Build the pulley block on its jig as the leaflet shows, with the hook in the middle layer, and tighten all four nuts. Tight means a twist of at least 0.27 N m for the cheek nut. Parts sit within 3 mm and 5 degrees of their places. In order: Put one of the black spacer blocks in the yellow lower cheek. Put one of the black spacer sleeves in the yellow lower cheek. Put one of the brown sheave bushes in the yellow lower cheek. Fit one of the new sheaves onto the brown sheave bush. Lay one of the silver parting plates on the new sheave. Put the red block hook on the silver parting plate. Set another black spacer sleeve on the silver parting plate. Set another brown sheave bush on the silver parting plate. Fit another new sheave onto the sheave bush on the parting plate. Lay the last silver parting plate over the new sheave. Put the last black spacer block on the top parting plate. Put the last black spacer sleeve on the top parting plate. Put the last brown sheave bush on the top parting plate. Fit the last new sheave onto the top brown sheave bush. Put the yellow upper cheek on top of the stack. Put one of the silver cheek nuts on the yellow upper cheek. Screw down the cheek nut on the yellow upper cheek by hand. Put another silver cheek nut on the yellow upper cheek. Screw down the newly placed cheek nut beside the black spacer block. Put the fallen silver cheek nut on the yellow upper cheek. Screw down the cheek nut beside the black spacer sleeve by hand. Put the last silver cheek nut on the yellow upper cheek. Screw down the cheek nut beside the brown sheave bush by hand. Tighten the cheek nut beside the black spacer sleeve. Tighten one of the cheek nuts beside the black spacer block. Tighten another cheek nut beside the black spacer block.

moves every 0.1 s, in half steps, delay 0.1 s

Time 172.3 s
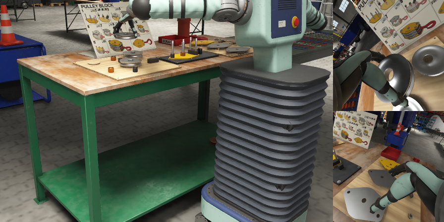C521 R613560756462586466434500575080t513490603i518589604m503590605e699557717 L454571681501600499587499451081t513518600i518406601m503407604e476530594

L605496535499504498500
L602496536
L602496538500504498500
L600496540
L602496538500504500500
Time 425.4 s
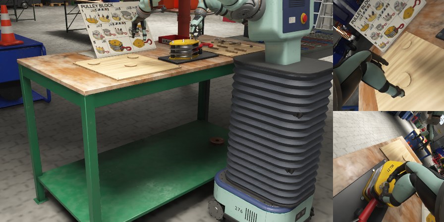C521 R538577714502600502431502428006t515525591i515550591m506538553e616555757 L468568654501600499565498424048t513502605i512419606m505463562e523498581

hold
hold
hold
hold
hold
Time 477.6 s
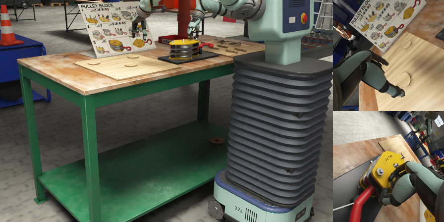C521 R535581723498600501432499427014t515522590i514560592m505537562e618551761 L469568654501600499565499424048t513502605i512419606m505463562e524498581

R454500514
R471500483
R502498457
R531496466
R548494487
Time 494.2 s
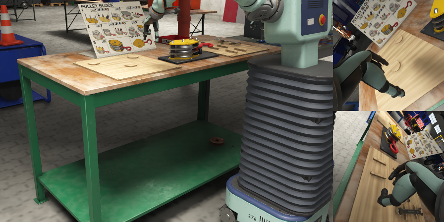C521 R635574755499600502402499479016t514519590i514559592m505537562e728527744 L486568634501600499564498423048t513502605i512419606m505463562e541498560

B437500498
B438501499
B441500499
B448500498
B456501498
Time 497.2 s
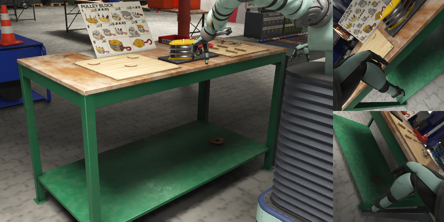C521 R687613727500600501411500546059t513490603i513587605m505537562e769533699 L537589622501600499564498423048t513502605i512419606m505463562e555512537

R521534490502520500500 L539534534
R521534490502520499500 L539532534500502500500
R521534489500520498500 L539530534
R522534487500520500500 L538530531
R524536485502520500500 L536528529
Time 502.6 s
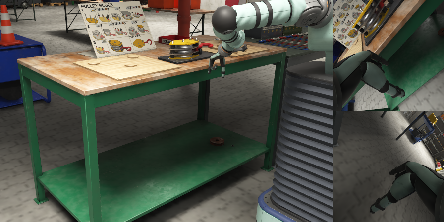C521 R740703686501600499559500580059t513490603i513587605m505537562e742598629 L556607639501600498563498422048t513502605i512419606m505463562e546537555

R503526497e515524514 L502530500e497544495
R502534499e510530517 L502536500e497550497
R502544499500500500500e500538516 L500544498500500500500e497554497
R502544499e498540510 L500544498e494552499
R500540500500500500500e497540503 L502540500e494550501
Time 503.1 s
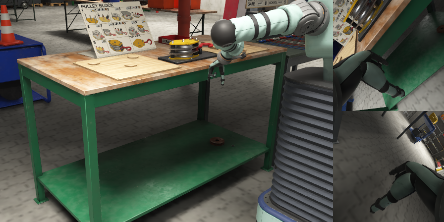C521 R740712685502600499560500580059t513490603i513587605m505537562e745605633 L556617639501600497563497422048t513502605i512419606m505463562e546550554

R500538498e498538501 L502538499500500500500e494546501
R500538498500500500500e500538502 L500538498e494544501
R502538499e500540502 L502538499e491546502
R502540499e500540502 L502538500e491546502
R500540498500500500500e497540503 L502540500500500498500e491546502
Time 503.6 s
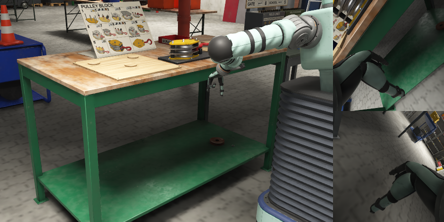C521 R741724685502600499560500580059t513490603i513587605m505537562e744616634 L556629639501600497563497422048t513502605i512419606m505463562e544563555

R500538500e500538502 L500538500e491544502
R502538500e500540502 L502538499500500500500e491544504
R502540499e498540501 L502542499e490546506
R500536498500500500500e500538502 L500542500498500500500e490544506
R500536500e499538504 L500554498497500497500e489550510
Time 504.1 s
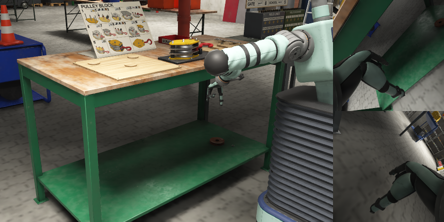C521 R741736685502600498560500580059t513490603i513587605m505537562e744630635 L556643639502600497563496423048t513502605i512419606m505463562e541578556

R502538500e497540503 L502566499495500497500e489558512
R500538500e497540503 L502570499493500494500e489560514
R500536500e500538502 L502570499493500494500e489558514
R500536500e500538502 L503572497493500494500e489560514
R500536500e500538502 L505574497493500494500e489562514
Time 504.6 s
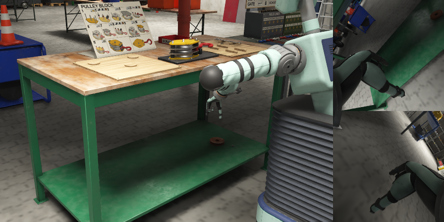C521 R741746685503600498560500580059t513490603i513587605m505537562e743638635 L557660639506599491563489423048t513502605i512419606m505463562e538591559

R500536502e497538503 L505572497493500494500e489562514
R500538502e497538505 L505574495493500494500e489564514
R498534501501500502500e499536504 L504570493493500494500e489558514
R497526503e502530499 L503556495495500495500e486546515
R497514503e502522499 L505534497497500497500e489532512
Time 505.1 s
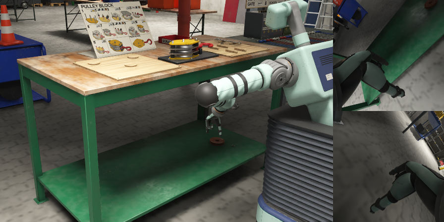C521 R740757685502600498560500580059t513490603i513587605m505537562e743648636 L558681637512598484562480424048t513502605i512419606m505463562e535608562

R497506503502500500500 L504514499
hold
hold
hold
hold
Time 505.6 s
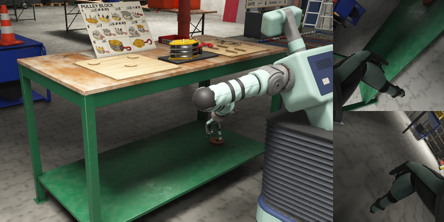C521 R740759686502600499560499580059t513490603i513587605m505537562e743651636 L558685637513598483562478424048t513502605i512419606m505463562e534611564

hold
L500498498
hold
hold
hold
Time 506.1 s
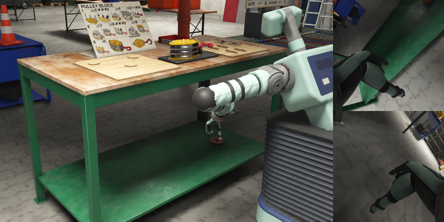C521 R740759686502600499560500580059t513490603i513587605m505537562e743651636 L558686637514598483562478424048t513502605i512419606m505463562e534611564

hold
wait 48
R491498522500492500500t500507501i500496501
R479498546500484500500t500511498i499491495
R471500563500480502500t500514493i500488491
R466502574500478502500t500512488i500491489e511516558
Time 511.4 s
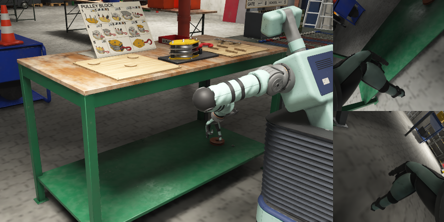C521 R738759691502600499555499584051t513496604i513582606m505537562e744652639 L558686637514598483562478424048t513502605i512419606m505463562e534611564

R463502580500474500500t500510488i500491489e511518568
R458502583502472500500t501511492i501490493e506518571
R455500586502472500500t501511496i501490496e503516577
R457496587500472500500t500505500i500500499
R460498583500474502500t500504499i500497499m500500499
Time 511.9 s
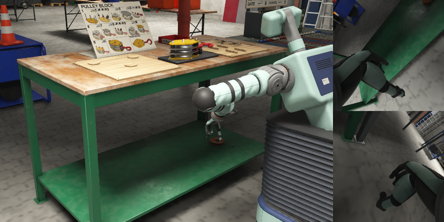C521 R727760714502600500533499594024t514514591i514564591m505537562e746657657 L558686637514598483562478424048t513502605i512419606m505463562e534611564

R464500576500476502500t500501500i500497500m500500501
R468498565500480500500
R474498551500484500500t500502500m500500501
R483498529500490500500t500502499i500496499m500500499
Rt500501500i500499500m500500499
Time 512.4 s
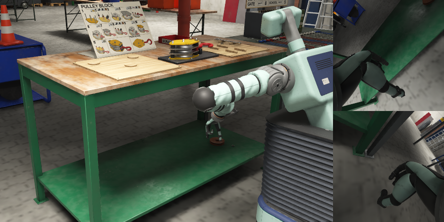C521 R717761733501600500512500599018t514518591i514560591m505537563e744659675 L558686637514598483562478424048t513502605i512419606m505463562e534611564

Rt500502499i500497499
Rt500500501i500501501m500500501
hold
hold
B499499503
B498496510
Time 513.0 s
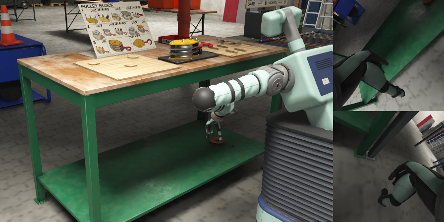C521 R716761735501600500510500599016t514519591i514559592m505537563e744659676 L558686637514598483562478424048t513502605i512419606m505463562e534611563

B496491521
B494486532
B492482542
B490479551
B489475559
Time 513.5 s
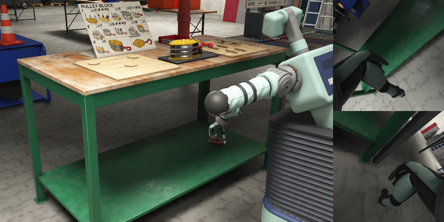C521 R706760741501600500497500600016t514519591i514559592m505537563e741659687 L563686623516598485571478433048t513502605i512419606m505463562e549611547

B488472566
B487470572
B486468575
B486468576
B486468577
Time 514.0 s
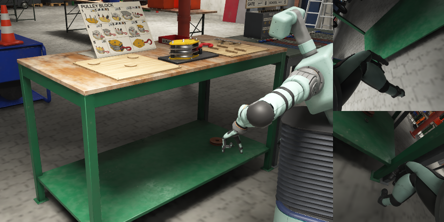C521 R686760750501600501473500596016t514519591i514559592m505537563e734659704 L576686600519598489585478453048t513502605i512419606m505463562e576611525

B486468576
B487469572
B488471567
B489474560
B490478553
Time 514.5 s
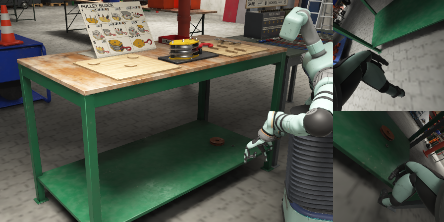C521 R661761754501600501447500585016t514519591i514559592m505537563e720659723 L596686579521598495595478478048t513502605i512419606m505463562e618611507

B492482544
B494486534
B495490524
B497495513
hold
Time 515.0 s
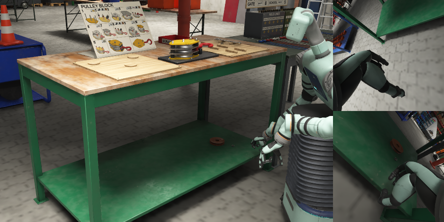C521 R649761753501600501436500577016t514519591i514559592m505537563e710659732 L609686571522598498597478492048t513502605i512419606m505463562e644611502

hold
hold
hold
B501499500
B506494500
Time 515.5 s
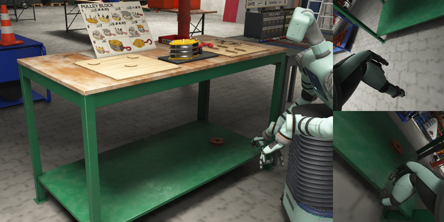C521 R649760753501600501436500577016t514519591i514559592m505537563e710659732 L608686571522598498597478492048t513502605i512419606m505463562e644611502

B516485500
B527475500
B535468500
B540464500
B540463499
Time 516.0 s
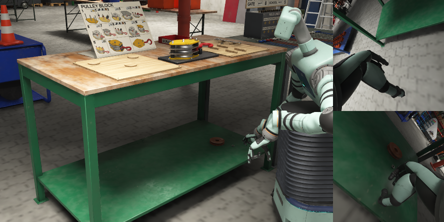C521 R636761766501600501436500577016t514519591i514559592m505537563e699659742 L596686584522598498597478492048t513502605i512419606m505463562e634612513

B536466499
B529473500
B519482500
B508492500
hold
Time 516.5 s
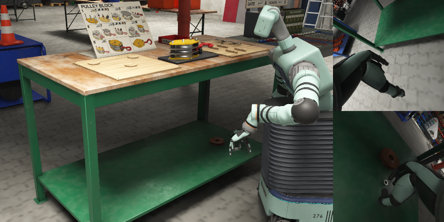C521 R622761782501600501436500577016t514519591i514559592m505537563e684659760 L582686600522598497597478492048t513502605i512419606m505463562e618611531

hold
hold
hold
hold
hold
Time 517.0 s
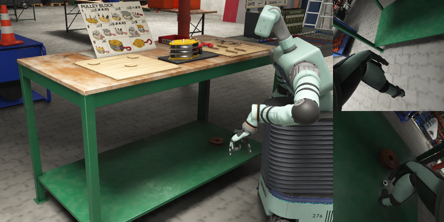C521 R622761781501600501436500577016t514519591i514559592m505537563e683659760 L582686600522598498597478492048t513502605i512419606m505463562e618611531

R499502506
R497510512500502500500
R495518519500504500500
R494522525500506500500
R493526529500506500500
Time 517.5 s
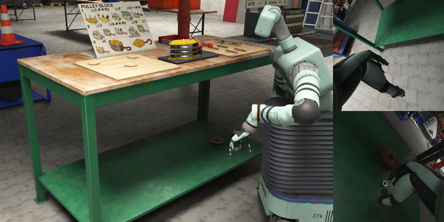C521 R621764785501600501437500578016t514519591i514559592m505537563e680661760 L582686600522598498597478492048t513502605i512419606m505463562e618611531

R493526529500506500500
R495522523
R496516518500502500500
R497512512500502500500
R499508506
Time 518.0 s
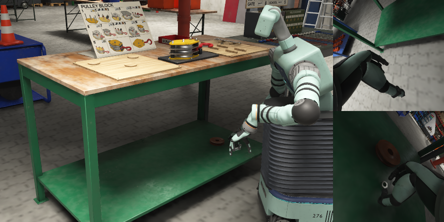C521 R620771791501600501440500580016t514519591i514559592m505537563e671665758 L582686600522598498597478492048t513502605i512419606m505463562e618611531

hold
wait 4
R500496502
hold
hold
hold
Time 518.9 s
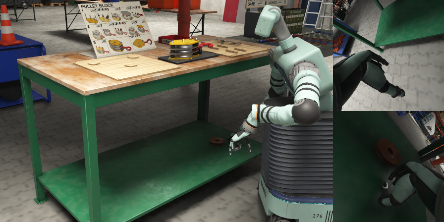C521 R619772792501600501441500580016t514519591i514559592m505537563e669666757 L582686600522598498597478492048t513502605i512419606m505463562e618611531

R500500500
R501502502
R501504502
R500506502
R500506500
R500506498
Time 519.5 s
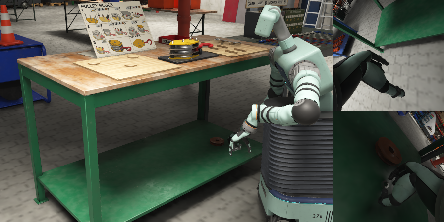C521 R619773792501600501441500580016t514519591i514559592m505537563e667667755 L582686600522598498597478492048t513502605i512419606m505463562e618611531

R500504500
R500504500
R500502500
R500496500
Ri499501501
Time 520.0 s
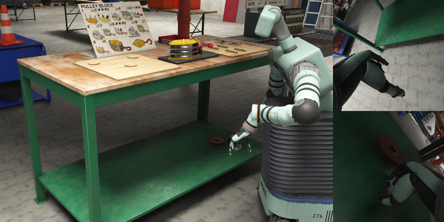C521 R619775792501600501441500580016t514519591i514559591m505537563e665668754 L582686600522598498597478492048t513502605i512419606m505463562e618611531

R502498500
Ri500501500
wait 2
Rt501503499i500498500
R500498498t501509499i501492500
Rt501504500i500499500
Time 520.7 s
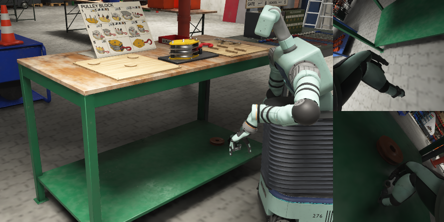C521 R620775792501600501441500580012t514522590i514557591m505537563e666668754 L582686600522598498597478492048t513502605i512419606m505463562e618611531

Rt500503499i500498499m500500498
Rt500502499i500498499m500500497
hold
R500498500m500500497
Rt500502499i500497499m500500497
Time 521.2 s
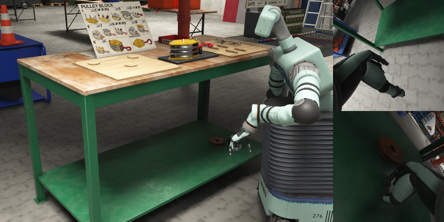C521 R619775792501600501441500581006t514526590i515554590m505537560e665668754 L582686600522598498597478492048t513502605i512419606m505463562e618611531

hold
R500496500t500503500m500500497
R500494500i500498500
R500492500m500500497
R500492500t501503499i501497500
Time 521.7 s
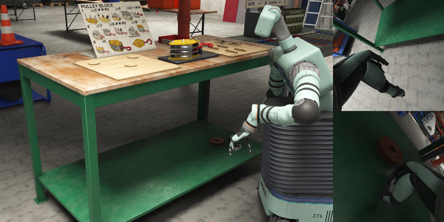C521 R619774792501600501441500581005t514527590i515553591m505537556e666668754 L582686600522598498597478492048t513502605i512419606m505463562e618611531

R500490500i501496499m500501498
R500488500
R500488498t500504499
R502492499
hold
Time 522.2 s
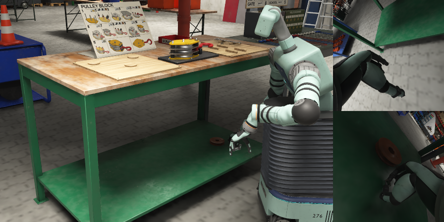C521 R619772792501600501441500580005t515527590i515553591m505538554e668667756 L582686600522598498597478492048t513502605i512419606m505463562e618611531

R500496500
hold
hold
R500492498
R503484495
R505478487
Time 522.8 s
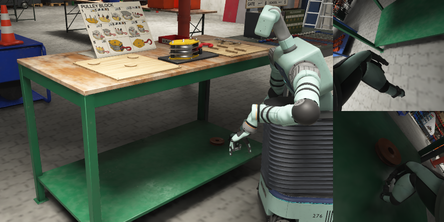C521 R619771792501600501441500581005t514527590i515553591m505538554e670666757 L582686600522598498597478492048t513502605i512419606m505463562e618611531

R507474481
R510474476
R511474472
R509476471
R508478475
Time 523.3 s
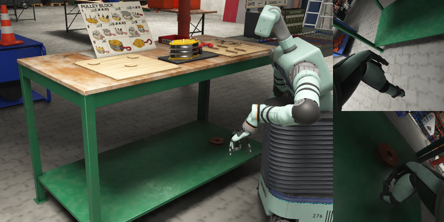C521 R621766786501600501441500581005t514527590i515553591m505538554e678663758 L582686600522598498597478492048t513502605i512419606m505463562e618611531

R507484481
R505488487
hold
hold
hold
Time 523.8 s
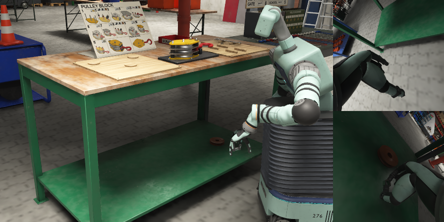C521 R623762782501600501441500581005t514527590i515553591m505538554e683661757 L582686600522598498597478492048t513502605i512419606m505463562e618611531

hold
B499501500
B495506500
B486517500
B477528500
B470537499
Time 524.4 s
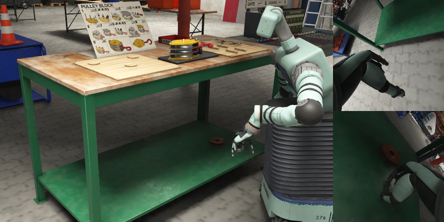C521 R628763775501600500441500580005t514527590i515553591m505538554e688661750 L587686593522598497597478492048t513502605i512419606m505463562e623611524

B466542499
B465543500
B467540500
R500498500 B472534499
R500500500500502500500 B480525500
